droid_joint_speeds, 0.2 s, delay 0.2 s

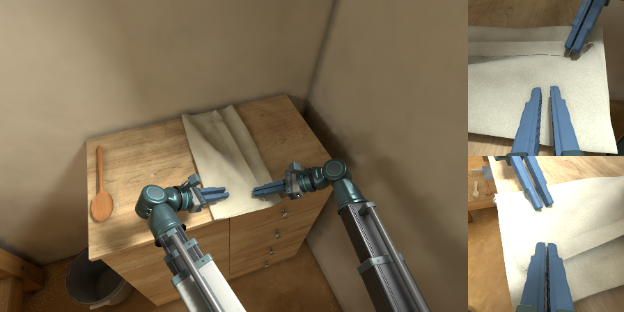R joints -35 108 108 57 -78 98, 484 371 899, -30 79 -54, 94 35 -1, 2. L joints 62 28 30 57 -94 87, 436 465 897, 70 -46 -55, -55 -84 0, 11. Torso joints 538. Camera 68 258 1624, 56 26 -79, 44 -90 1

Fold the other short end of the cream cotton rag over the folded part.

[-0.01, 0.000, 0.000, -0.03, 0.01, 0.00, 1.00, 0.00, 0.001, 0.000, 0.00, 0.00, 0.00, 0.83, -0.004]
